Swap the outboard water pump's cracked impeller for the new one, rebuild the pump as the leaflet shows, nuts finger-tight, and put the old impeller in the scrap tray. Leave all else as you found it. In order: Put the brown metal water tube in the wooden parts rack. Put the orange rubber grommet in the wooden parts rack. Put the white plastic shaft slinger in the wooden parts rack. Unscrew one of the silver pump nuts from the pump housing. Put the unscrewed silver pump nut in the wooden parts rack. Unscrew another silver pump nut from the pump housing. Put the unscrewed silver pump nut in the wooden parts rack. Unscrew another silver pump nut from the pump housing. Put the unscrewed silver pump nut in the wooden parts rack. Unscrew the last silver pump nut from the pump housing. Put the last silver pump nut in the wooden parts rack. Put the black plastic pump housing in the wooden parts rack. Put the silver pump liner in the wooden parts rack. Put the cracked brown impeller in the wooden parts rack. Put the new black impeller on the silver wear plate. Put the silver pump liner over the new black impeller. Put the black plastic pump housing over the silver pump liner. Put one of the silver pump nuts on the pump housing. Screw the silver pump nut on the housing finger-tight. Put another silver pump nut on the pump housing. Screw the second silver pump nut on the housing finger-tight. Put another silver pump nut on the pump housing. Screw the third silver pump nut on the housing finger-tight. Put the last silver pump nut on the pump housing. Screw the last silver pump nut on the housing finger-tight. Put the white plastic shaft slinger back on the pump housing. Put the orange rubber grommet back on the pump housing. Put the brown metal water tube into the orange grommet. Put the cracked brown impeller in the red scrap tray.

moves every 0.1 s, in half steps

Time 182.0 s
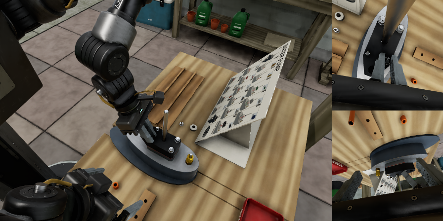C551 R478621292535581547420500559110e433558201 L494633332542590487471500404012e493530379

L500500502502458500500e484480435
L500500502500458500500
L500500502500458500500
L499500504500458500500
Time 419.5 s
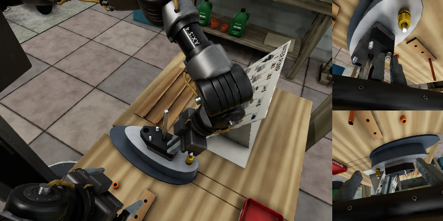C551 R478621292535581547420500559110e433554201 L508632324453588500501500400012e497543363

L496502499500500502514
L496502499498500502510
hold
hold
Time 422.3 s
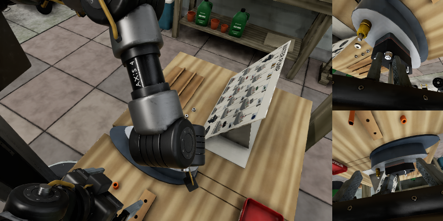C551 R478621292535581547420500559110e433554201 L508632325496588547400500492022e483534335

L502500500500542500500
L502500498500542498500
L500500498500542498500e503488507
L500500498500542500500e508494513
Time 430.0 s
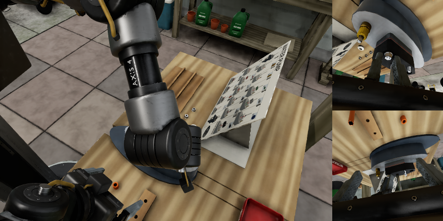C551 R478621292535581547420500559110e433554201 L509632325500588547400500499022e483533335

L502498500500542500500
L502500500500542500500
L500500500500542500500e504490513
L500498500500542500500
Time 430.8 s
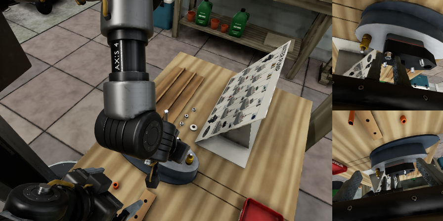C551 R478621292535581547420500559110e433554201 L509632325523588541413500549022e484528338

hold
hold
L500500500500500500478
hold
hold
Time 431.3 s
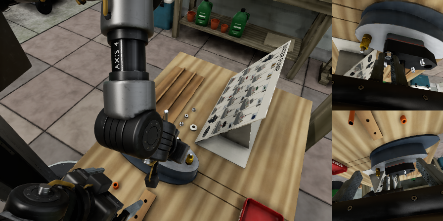C551 R478621292535581547420500559110e433554201 L509632325523588541413500549013e484527339

L500500500
L500500500500496500500
L500502500500484500500
L498502500500468500500
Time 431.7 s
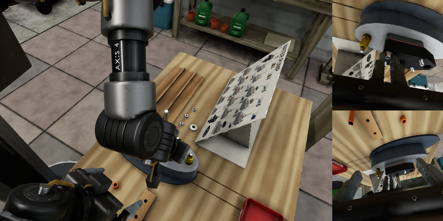C551 R478621292535581547420500559110e433554201 L509632325521588542411500546012e484528338

L498502500500460500500
L498502500500458500500
L498502500500458500500
L498502500500456500500
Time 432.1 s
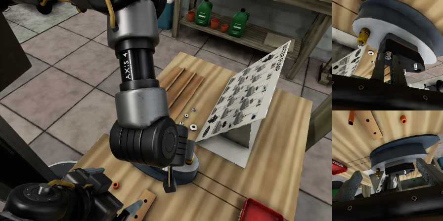C551 R478621292535581547420500559110e433554201 L509632325508588547402500518012e485533337

L498502500500458500500
L500502500500458500500
L498502500498458498500
L498502500498458498500
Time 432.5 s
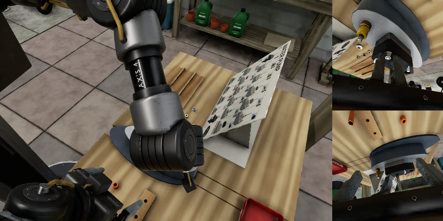C551 R478621292535581547420500559110e433554201 L508632325494588547401500488012e485537337

L498502500500458500500e499512496
L498502500500456500500
L498502498500456500500e499510496
L498502498500458500500
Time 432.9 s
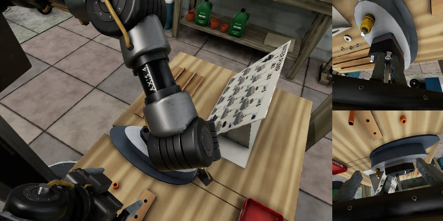C551 R478621292535581547420500559110e433554201 L508632325481588543409500459012e485540336

L498502498500458500500
L498502500500458500500e508506511
L498502500500458500500
L498502500500458500500e513498520
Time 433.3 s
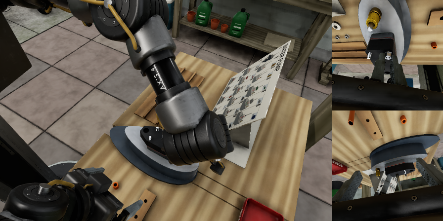C551 R478621292535581547420500559110e433554201 L508632325469588536424500435012e486541337

L498502498500456500500
L496502497500456500500
L496502497500456500500e519502535
L496502497500458500500
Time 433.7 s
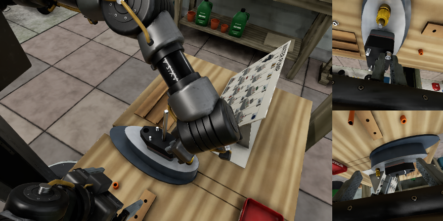C551 R478621292535581547420500559110e433554201 L508632324460588525448500415012e489542343

L496500497500458500500
L498500498500458500500
L498500498500458500500e522498552
L496500497498458500500
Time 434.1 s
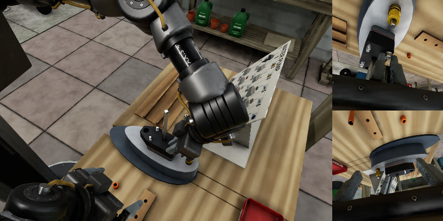C551 R478621292535581547420500559110e433554201 L507632324455588512475501403012e493542352

L497500495498458500500
L497500495500460502500
L497498495500474502500
hold
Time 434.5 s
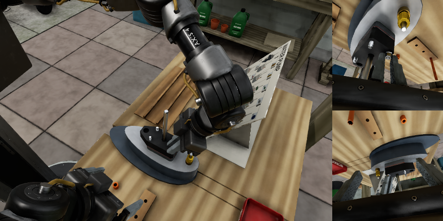C551 R478621292535581547420500559110e433554201 L507632324453588500500500400012e497543363

hold
hold
L496500497500500500515
L496500497500500500510
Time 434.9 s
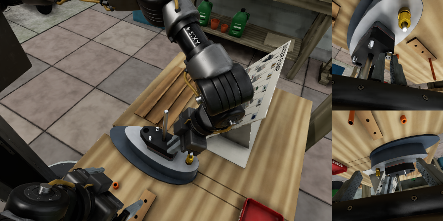C551 R478621292535581547420500559110e433554201 L507632324453589500501500400013e497543363

hold
L500498498
hold
hold
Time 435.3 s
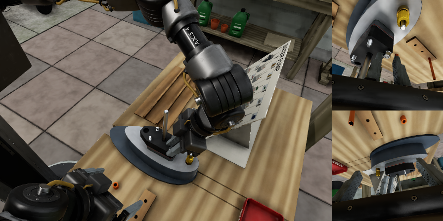C551 R478621292535581547420500559110e433554201 L507632323453588500501500400022e497544363

L500500502500510500500
L500500502500524500500
L502500502500536500500
L502500502500542500500
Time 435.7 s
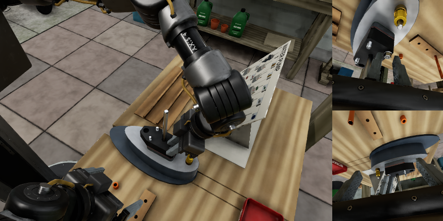C551 R478621292535581547420500559110e433554201 L507632324454588506487500401022e495543357

L500500502500544500500
L499498504500544500500
L499498504500542500500
L500500502500542500500
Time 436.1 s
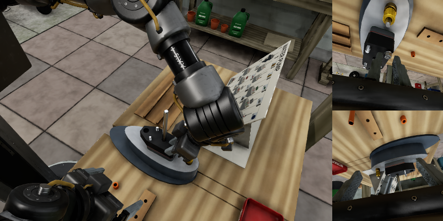C551 R478621292535581547420500559110e433554201 L507632324457588520457500410022e491540347

L500502500500542500500
L502502500500542500500
L502502502500542500500
L502502502500542500500
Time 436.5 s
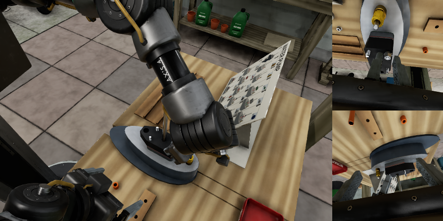C551 R478621292535581547420500559110e433554201 L508632324465588531433500426022e487539339

L502500502500542500500
L502500500500542500500
L502500500500542498500
L502500500500542498500
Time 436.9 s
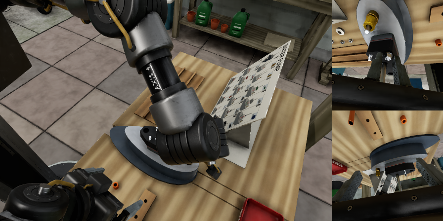C551 R478621292535581547420500559110e433554201 L508633325476588540414500449022e485538336

L502498500500542500500
L502500502500542500500e495488493
L500500502500542500500e500492502
L500500500500542500500
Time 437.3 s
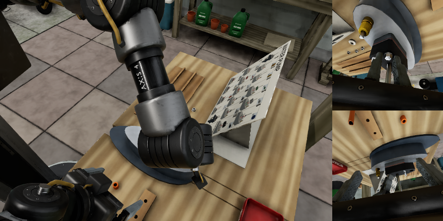C551 R478621292535581547420500559110e433553201 L508633325489588546403500477022e483535335

L502498500500542500500
L500498500500542500500e501486504
L500500500500542500500
L502500500500540500500
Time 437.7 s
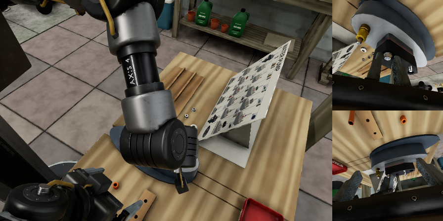C551 R478621292535581547420500559110e433553201 L508632325503588547400500507022e483532336

L504498501500542500500e504488511
L502498500500542500500e511494520
L500500500500542500500
L502500500500542500500
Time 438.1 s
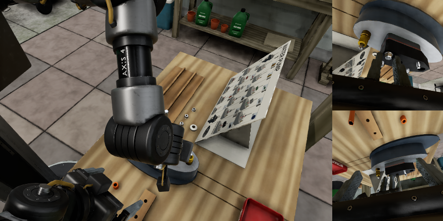C551 R478621292535581547420500559110e433553201 L509632325517588544407500536022e485530338

L500500500500534500500
hold
hold
hold
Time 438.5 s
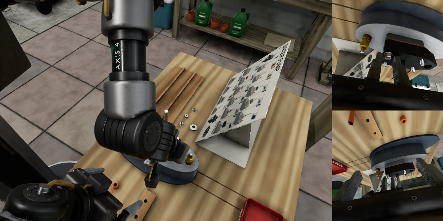C551 R478621292535581547420500559110e433554201 L509632325523588541413500549022e485528339

L500500500500500500478
hold
hold
hold
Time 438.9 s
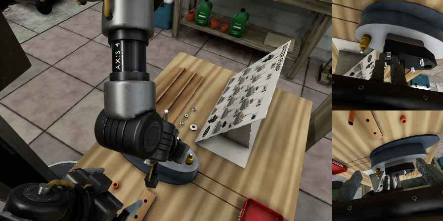C551 R478621292535581547420500559110e433554201 L509632325523588541413500549012e485528339

L500498500500496500500
L500498500500484500500
L500498500500468500500
L498498500500458500500
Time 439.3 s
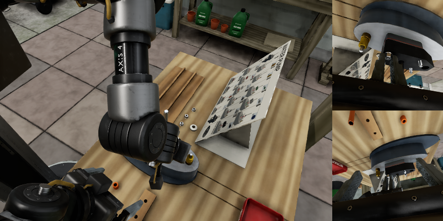C551 R478621292535581547420500559110e433554201 L509632325518588543408499539012e485530338

L498498500500458498500
L498498500500458498500
L498496502500458498500
L498496502500458498500
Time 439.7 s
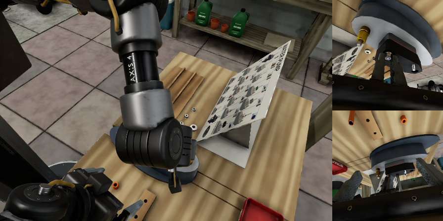C551 R478621292535581547420500559110e433553201 L509632325505588547401500510012e485534337

L498496502500458500500
L498498500500458500500
L498498500500458498500e497510493
L498498500500458498500
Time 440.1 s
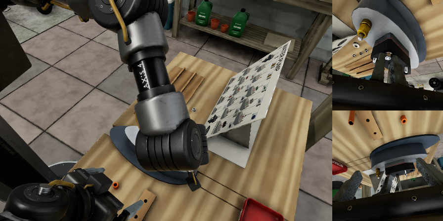C551 R478621292535581547420500559110e433553201 L508632325491588546402500481012e485538337

L498498500500458498500
L498500500500458500500e500510498
L496500499500458500500
L496500499500458498500
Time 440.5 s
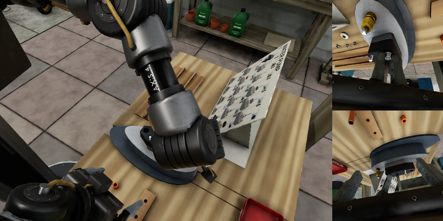C551 R478621292535581547420500559110e433553201 L508632325477588541412500452012e485540336

L496500499500458500500e505506509
L496500497500458500500
L496498497500460500500e508500515
L496498497500458500500
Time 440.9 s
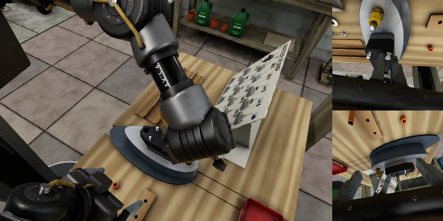C551 R478621292535581547420500559110e433553201 L508632325467588533430500429012e487541339

L496498497500458500500
L496500497500458500500e515500533
L496500497500458500500
L496500497500458500500
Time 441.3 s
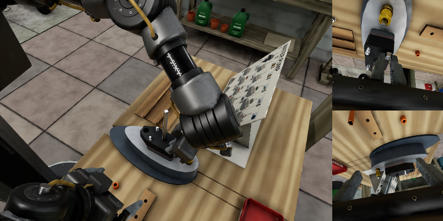C551 R478621292535581547420500559110e433554201 L508632324459589522454500411012e490542345

L496500497500458502500
L496500497500458502500e521500550
L494500497500458500500
L494500497500458500500
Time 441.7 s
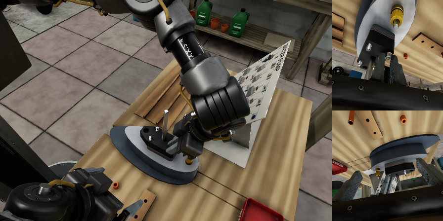C551 R478621292535581547420500559110e433553201 L507632324454589508482500402012e495542356

L496500497500462502500
L496500497500476502500
hold
hold
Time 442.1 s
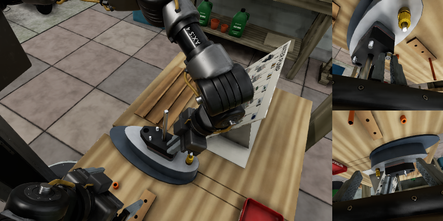C551 R478621292535581547420500559110e433553201 L507632324453588500501500400012e497544363

hold
L496500497500500500514
L496500497500500500510
hold
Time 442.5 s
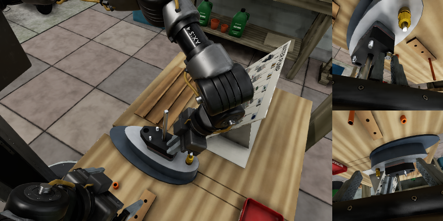C551 R478621292535581547420500559110e433553201 L507632324453588500501500400021e497544363

hold
hold
hold
L500500502500510500500
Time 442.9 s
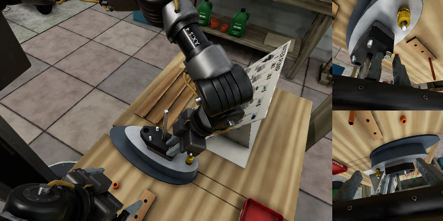C551 R478621292535581547420500559110e433553201 L507632323453588500501500400022e497544363

L500498502500526500500
L502498500500538500500
L500498500500542500500
L500500502500542500500
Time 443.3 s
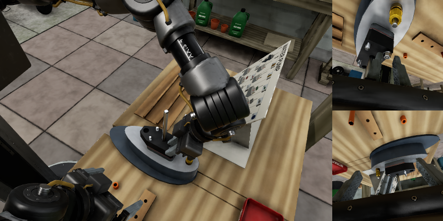C551 R478621291535581547420500559110e433553201 L507632324454588512475500403022e494542354

L501500504500542500500
L501500504500542500500
L502500502500542500500
L500502500500542500500
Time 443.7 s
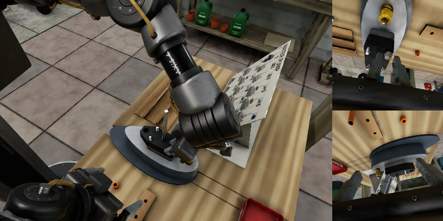C551 R478621292535581547420500559110e433553201 L507632324460588524448500415022e490540344

L500500500500542500500
L500500502500542498500
L501500504500542498500
L501500504500542500500
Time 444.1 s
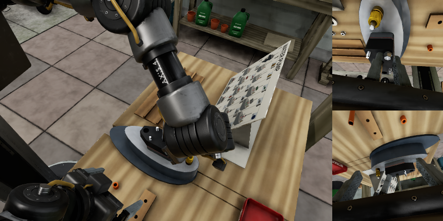C551 R478621292535581547420500559110e433553201 L508632325469588535425500434022e486538339

L502498502500544500500
L502500500500544500500
L502500500500542500500
L500500500500540500500
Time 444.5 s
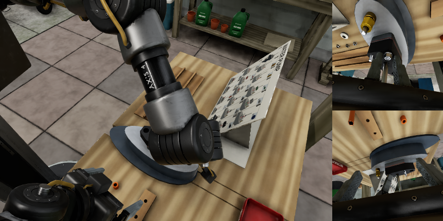C551 R478621292535581547420500559110e433553201 L508632325481588543409500459022e484537335

L502498500500542500500e495488495
L502500502500542500500
L502500502500542500500e500490502
L502500500500542498500e501490504
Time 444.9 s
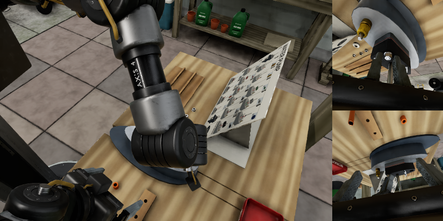C551 R478621292535581547420500559110e433554201 L508632325494588546401500488022e483534335

L500500500500542500500e505492509
L500498500500542500500
L500498500500542500500
L500500500500542500500e501486508
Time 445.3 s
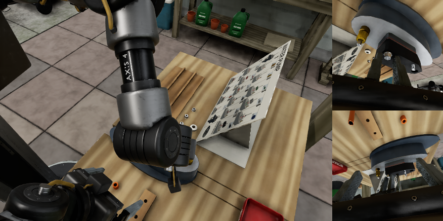C551 R478621292535581547420500559110e433553201 L508632325508588546402500518022e484531336

L502500500500542500500e508494515
L504500501500542500500
L504500501500542500500
L500500500500532500500
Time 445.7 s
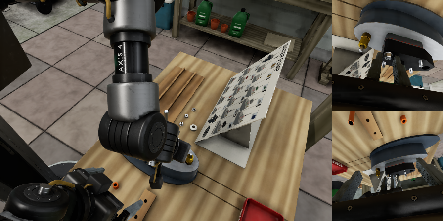C551 R478621292535581547420500559110e433553201 L509633325521588542411500546022e485529339

L498500500500516500500
L500498500
hold
hold
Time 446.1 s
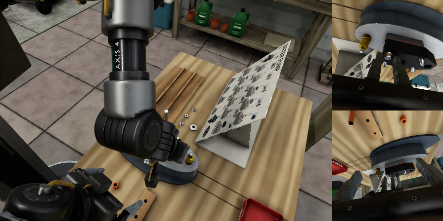C551 R478621292535581547420500559110e433553201 L509632325523588541413500549022e485528339

hold
L500500500500500500478
hold
hold
hold
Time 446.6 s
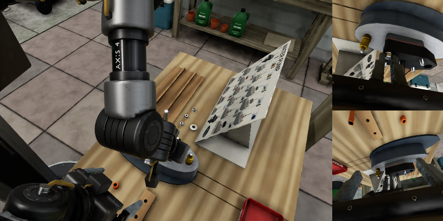C551 R478621292535581547420500559110e433553201 L509632325523588541413500549012e485528339

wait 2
L498500502500498500500
L498500502500484500500
L498500502500468500500
L496500501500458500500
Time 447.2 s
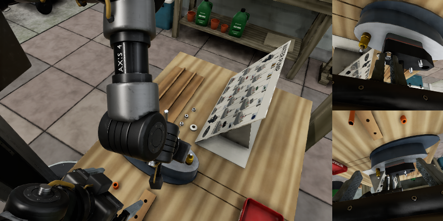C551 R478621292535581547420500559110e433553201 L509632325518588543408500540012e485529338

L496500501500458500500
L496498501500458500500
L496498501500458500500
L496498501500458500500
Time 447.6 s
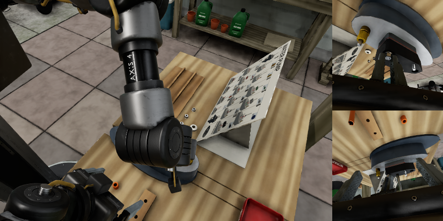C551 R478621292535581547420500559110e433553201 L509632325504588547401499510012e485534338

L496498501500458498500
L496498501500458498500
L496498501500458500500e499516494
L496498499500458500500
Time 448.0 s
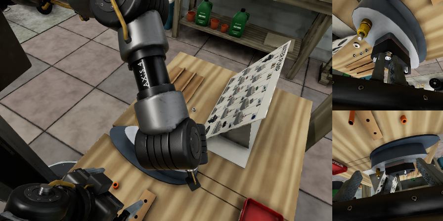C551 R478621292535581547420500559110e433553201 L508632325491588546402500481012e485538337

L496498499500458500500e497512493
L496498499500458500500e498506498
L496498499500458500500
L496500499500458500500
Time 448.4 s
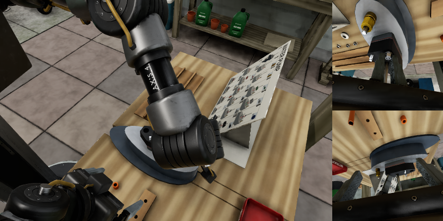C551 R478621292535581547420500559110e433554201 L508632325478588541412500453012e485540337

L496500499500458500500e503506507
L496500499500458500500
L496500499500458500500
L496498499500458500500e512502524
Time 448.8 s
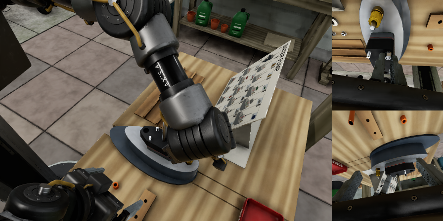C551 R478621292535581547420500559110e433553201 L508632325466588533430500429012e487541339

L496498497500458500500
L496498497500458500500
L496498497500458500500e517500537
L496500497500458500500
